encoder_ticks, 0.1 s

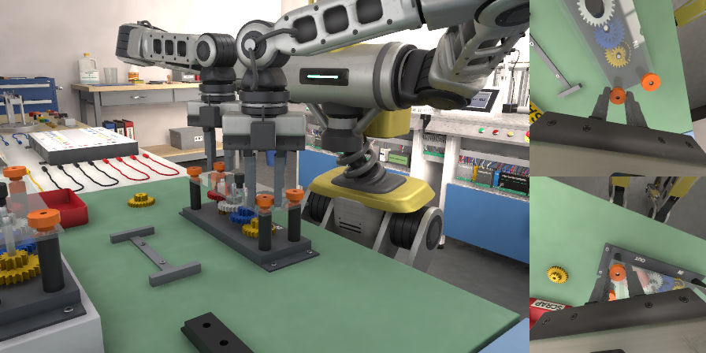R joints 106 37 -95 130 -78 85 -109, 300 -98 97, 0 0 -100, -36 93 0, 26. L joints 118 33 -113 111 109 -76 111, 395 111 98, 0 0 -100, -65 76 0, 26. Torso joints 305. Base. Camera 817 516 285, -70 -67 -26, -69 72 0
3250,2472,968,3531,1165,3021,805,26,3386,2425,759,3309,3291,1187,3311,26,305,0,0,2048

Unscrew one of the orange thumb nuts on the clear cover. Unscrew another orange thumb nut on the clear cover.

3227,2473,991,3533,1157,3039,504,0,3407,2417,733,3308,3307,1206,3617,0,305,0,0,2048
